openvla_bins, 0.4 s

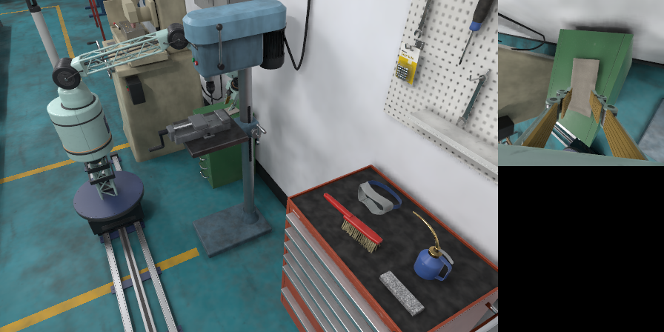R -147 -448 2558, -28 38 88, 51 83 -20, 48. Base. Camera 1405, -2 -76 -65

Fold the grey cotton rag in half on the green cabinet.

117 118 129 97 142 112 70 128 128 128
